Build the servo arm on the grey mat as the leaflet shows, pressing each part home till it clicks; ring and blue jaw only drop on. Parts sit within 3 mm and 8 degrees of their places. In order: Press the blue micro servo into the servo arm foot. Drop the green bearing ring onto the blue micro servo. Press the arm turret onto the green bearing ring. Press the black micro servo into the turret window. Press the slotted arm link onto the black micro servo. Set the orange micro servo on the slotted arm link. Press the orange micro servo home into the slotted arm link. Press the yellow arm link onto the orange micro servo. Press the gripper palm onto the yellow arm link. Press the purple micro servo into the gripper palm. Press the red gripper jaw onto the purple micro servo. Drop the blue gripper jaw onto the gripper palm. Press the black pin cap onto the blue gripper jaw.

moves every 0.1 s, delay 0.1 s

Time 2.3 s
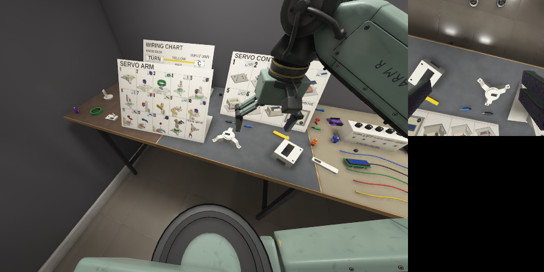C548 R540567317500600500401500510120e586544249

hold
B501498499
B502493495
B504486490
B506478486
B508472482
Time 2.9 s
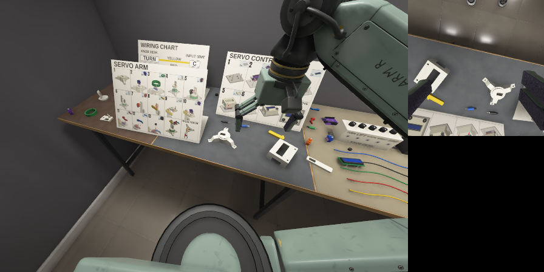C548 R540567317500600500401500510120e584544250

B510467478
B511463475
B511461474
B511460474
B512459473
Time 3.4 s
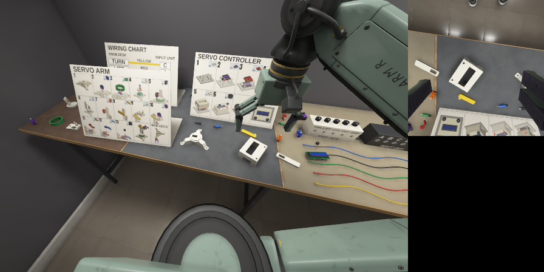C548 R540567317500600500401500510120e583544250

B512461474
B511463475
B509468478
B508472481
B506478485
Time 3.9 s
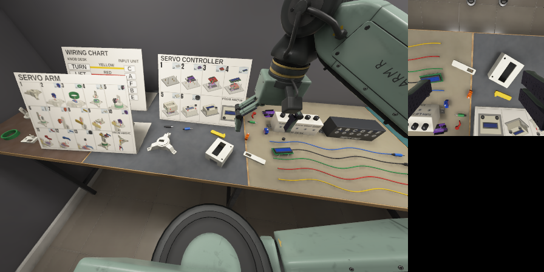C548 R540567317500600500401500510120e584544250

B504485490
B502492495
hold
hold
hold
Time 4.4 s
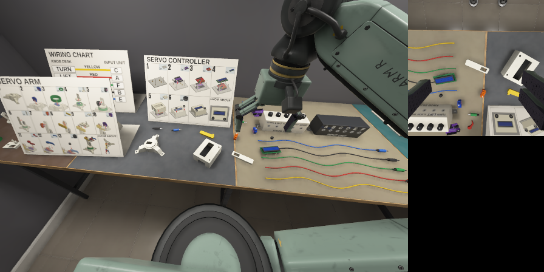C548 R540567317500600500401500510120e586544249

hold
hold
R501499494500500500460e497493488
R502497485501500499460e494488474
R503494471502500498460e495494465
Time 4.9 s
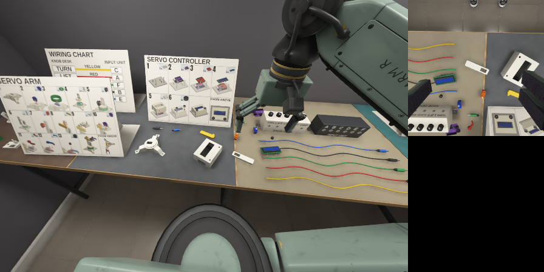C548 R540567315500600500401500510118e585542247

R504492460503500497460e496502458
R506490448503499496460e489500442
R507489443502499496460e485502438
R508492452501500497460e484504448
R509498470499500498460e486502463
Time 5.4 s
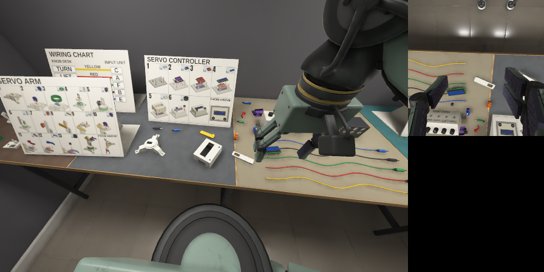C548 R543562291507600506401506509078e581542222

R509507499498499501460e495499490
R509514523496499504460e506498515
R510520542495499506467e513496536
R511523552495499506500e514496546
R511525556496500504500e513498549
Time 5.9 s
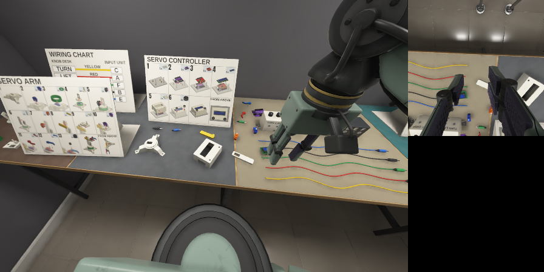C548 R548569299501600500400501508032e580542220

R511525556e511503550
R511525558501499500500e511511552
R511525558e508512551
R511526559502499499500e504510548
R511525557e501509545
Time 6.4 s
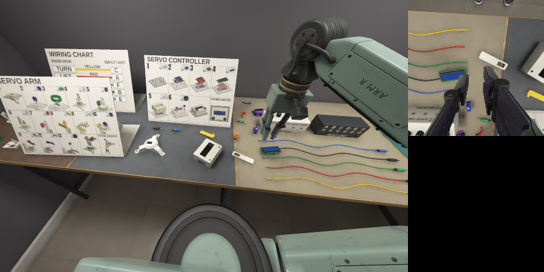C548 R554582329498600497400498507022e586544247

R511525557503499499500e499511545
R511525557e496511544
R510525551
R508525543502500499500
R506523530
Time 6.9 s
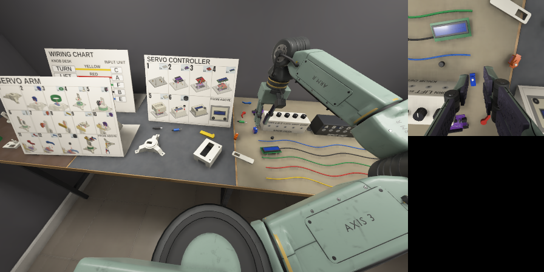C548 R560595358499600498400499506022e585550272

R503520519
R501515509502500499500
R501509503
R501504500
hold
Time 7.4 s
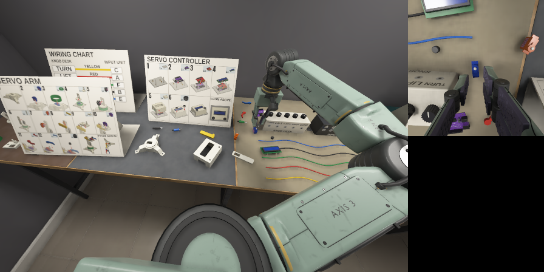C548 R561603365500600500400500506022e584554279

hold
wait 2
R500501499500496500500
R500502497500493500500
R500503497500494500500
R500504498500496500500
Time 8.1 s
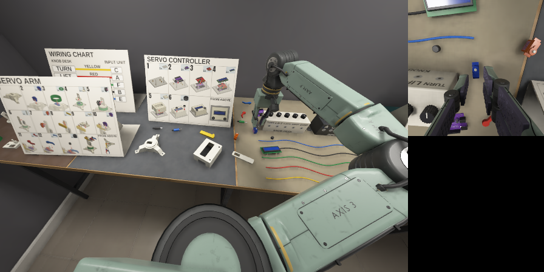C548 R561604364500600500400500500022e584555278

R500509499
R500515500
R500515500
R500512500
R500508500
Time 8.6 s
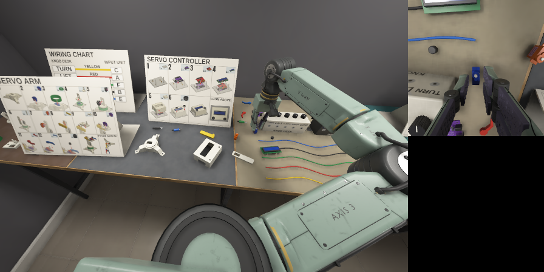C548 R561609364500600500400500497022e585558277

R500505500
hold
hold
R500500500500500500478
hold
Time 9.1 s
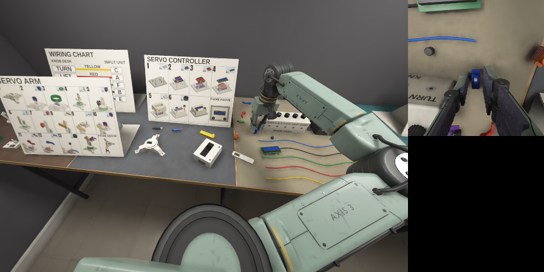C548 R561612364500600500400500497022e585559277

hold
hold
hold
hold
hold
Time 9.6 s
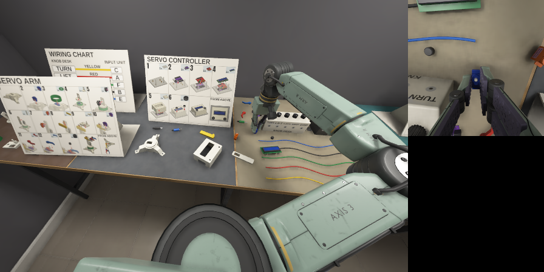C548 R561612364500600500400500497011e585559277

hold
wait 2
R500497500
R500493500
R501487500500502500500
R501482498500504500500
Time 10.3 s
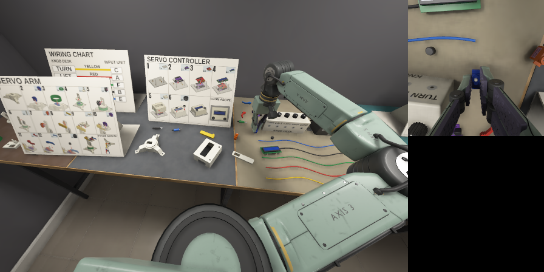C548 R561610364500600500400500497011e585558277

R502477495500512500500
R504475491500522500500
R507474486499532500500
R509474482499541500500
R509474481500546500500
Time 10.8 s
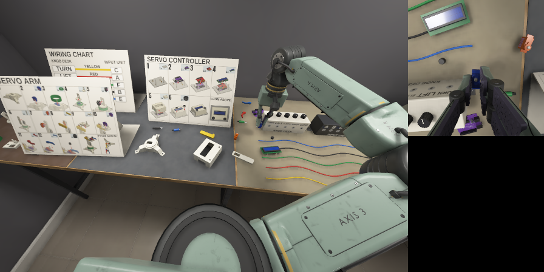C548 R563598360500600500404500528011e585551273

R509474481500547501500e496474478
R509474481500547501500
R509474481500548500500e498487481
R510474480499549500500e502499485
R510474480499549501500e503502486
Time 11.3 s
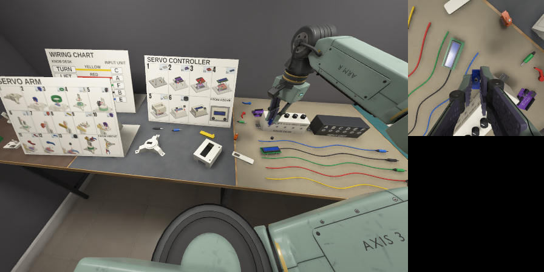C548 R568585350500600501460499591011e583540262

R510474480500549500500e502501487
R510474480501549499500e502501486
R509475481504548498500e502501483
R510475481507548497500e501499478
R510474481509549497500e500500477
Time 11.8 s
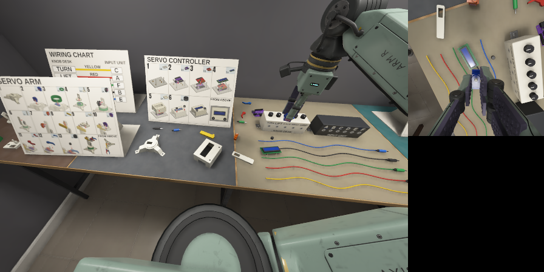C548 R573571339502600503546496589011e584541253

R510474482510547498500e500500479
R510476483510547499500e499499480
R512478485511548500500e498498483
R514484492510548502500e499500491
R517490501509547505500e500499499
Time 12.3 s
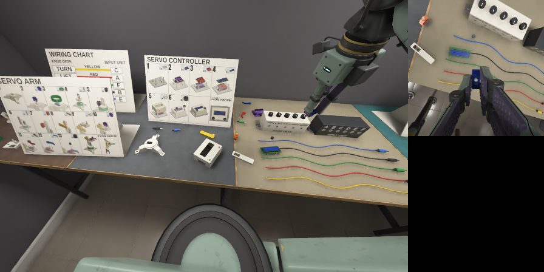C548 R579557330514598515597484518011e584540242

R520498511508547507500e501500509
R523504518507547508500e501500515
R524508521506546508500e501502520
R524508522505547509500e500501521
R525508522505548509500e499498521
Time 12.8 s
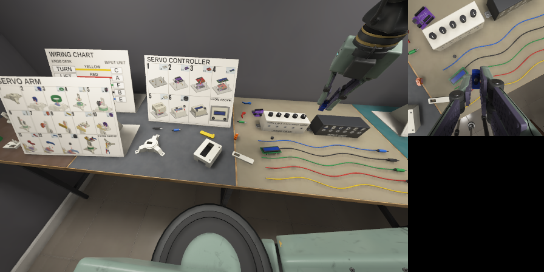C548 R590556335515598515576498435011e584540247

R524507521505546507500e497495520
R522507520504543506500
R518506517503536505500
R513504512503526504500
R508502507502516502500
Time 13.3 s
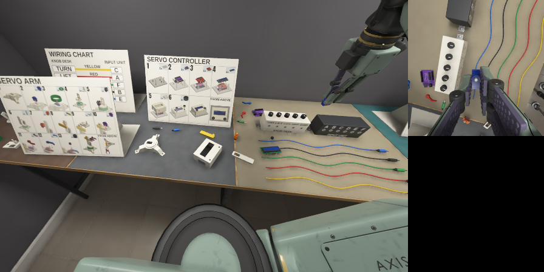C548 R602560346512599511505510401011e583539259

R504500503501508500500
R501500502
hold
hold
hold
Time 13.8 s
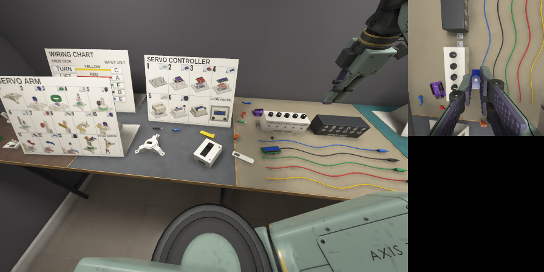C548 R604561348512599511490512401011e582538261

Re504509503
Re506515506
R500501500e506517507
Re503510505
hold
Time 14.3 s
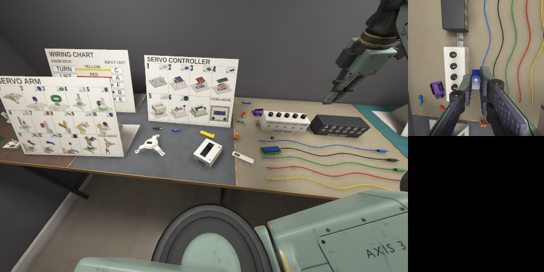C548 R604561348512599511490512401011e584543263

hold
hold
B500501500
B499504500
B499507500
B499509500
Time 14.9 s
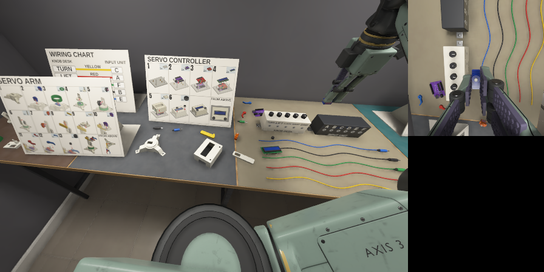C548 R604561348512599511490512401011e585544263

B499512500
B498515500
B497518500
B497520500
B497522500
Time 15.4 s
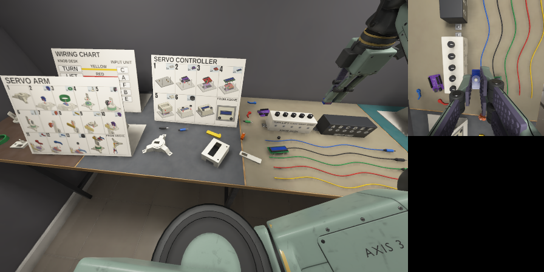C548 R604561348512599511490512401011e585544263

B497525500
B496527500
B496530500
B495532500
B495533500
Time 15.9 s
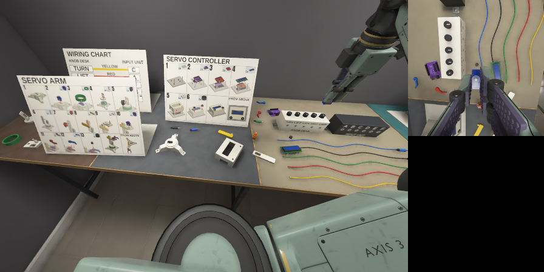C548 R604560348512599511490512401011e586544263

B495535500
B495537500
B495539500
B494541500
B494542500
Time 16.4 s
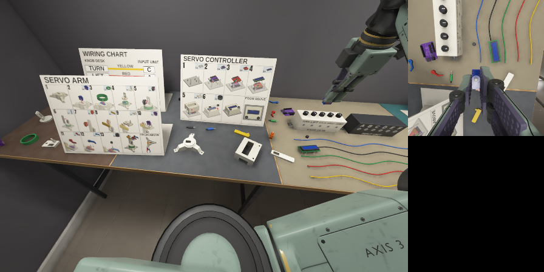C548 R604561348512599511490512401011e587544263

B494543500
B494544500
B494546500
B494546500
B494546500
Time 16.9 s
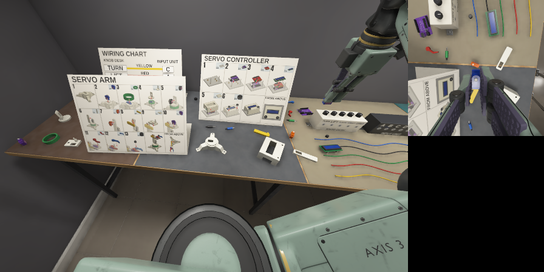C548 R604560348512599511490512401011e587544263

B493546500
B493545500
B494546500
B494546500
B494546500
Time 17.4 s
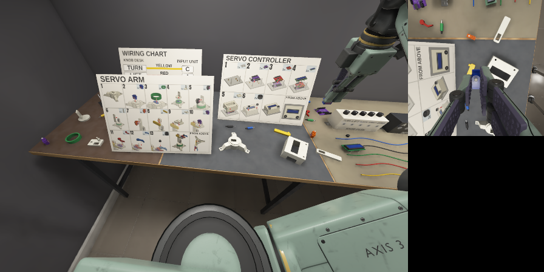C548 R604561348512599511490512401011e587544263

B494545500
B494543500
B494544500
B494541501
B494540500
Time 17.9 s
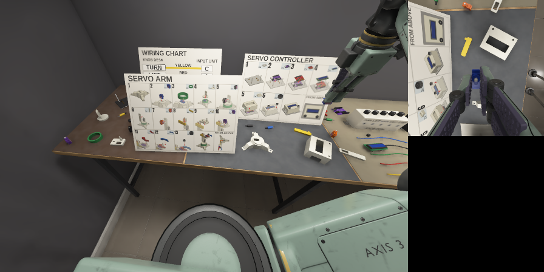C548 R604560348512599511490512401011e587544263

B494539500
B495539500
B495536500
B495534500
B496531500
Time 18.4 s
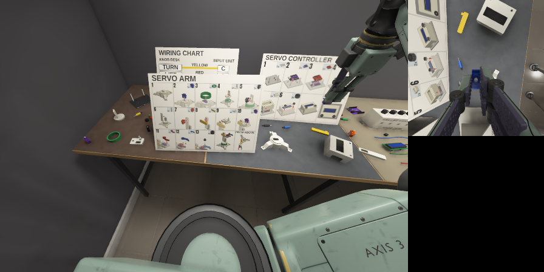C548 R604561348512599511490512401011e586544263

B496530500
B496528500
B496526500
B497523500
B497520500
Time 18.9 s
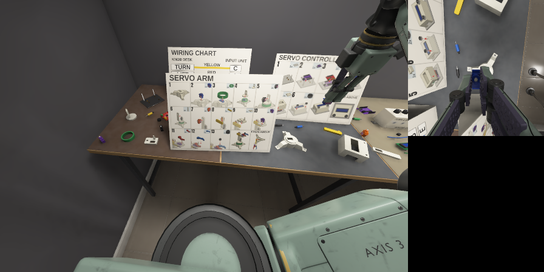C548 R604560348512599511490512401011e586544263

B498518500
B498515500
B498512500
B499509500
B499507500
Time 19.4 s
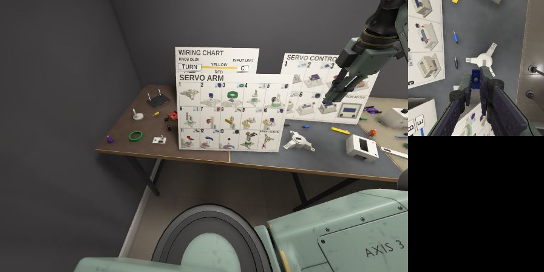C548 R604560348512599511490512401011e585544263

hold
hold
hold
hold
hold
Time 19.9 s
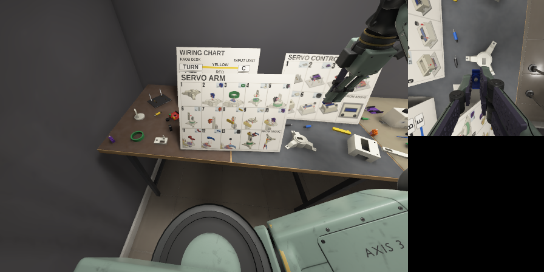C548 R604561348512599511490512401011e584544263

R500506500499500502500
R500513500496500504500e499499502
R500526499493500507500e499500505
R499535499492500508500e500503506
R500546499494500507500e504509499
R500549500
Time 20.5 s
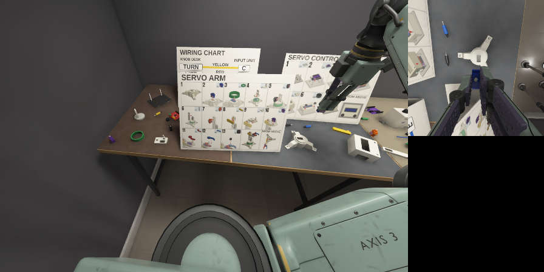C548 R604571348503600502489503401011e584545265

R500547499
R500540500
R500531500
R500522500
R500514500
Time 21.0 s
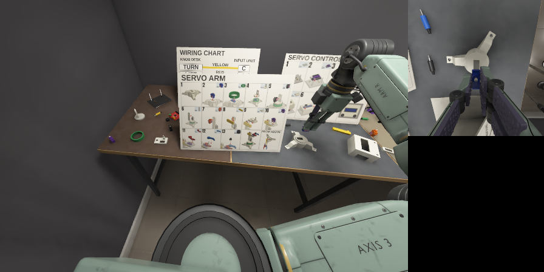C548 R604594348500600500489500401011e588554261

R500508500
R500503500
hold
hold
R502502499
R503504499500501500500
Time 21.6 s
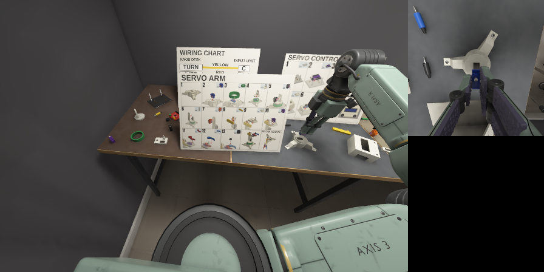C548 R604598348500600500489500401011e589556260

R502506499
R501507499
R501507500
R501506500
R500505500
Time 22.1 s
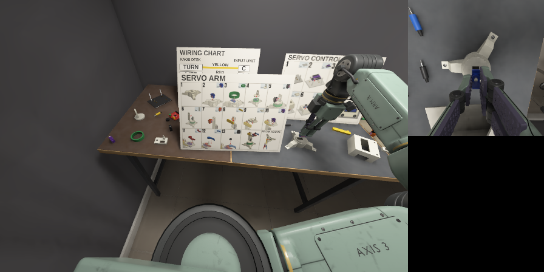C548 R605601347500600500489500401011e589557260

R500504500
hold
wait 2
R500500500
R500501500499500501500
R500502500
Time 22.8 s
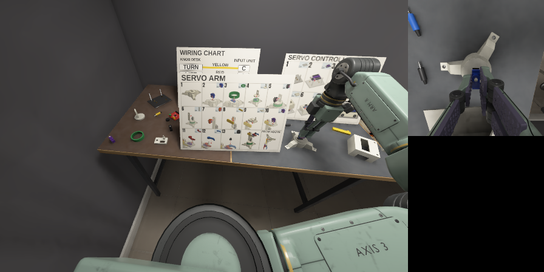C548 R605603347500600500489500401011e589558260

R500502500
R499503500
R499504500
R500505500
R501505500
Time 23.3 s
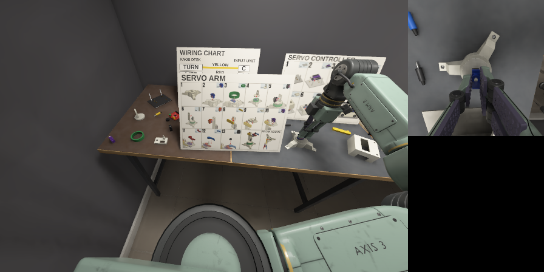C548 R604604347499600499489499401011e590559260

R500505500
R500506500
R500505500
R500505500
R500505500
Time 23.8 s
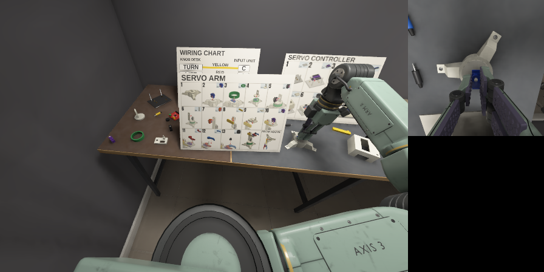C548 R605607348499600499489499401011e590560260

R500505500
R500505500
R500505500
R500507500
R500508500
R500509500
R500510500
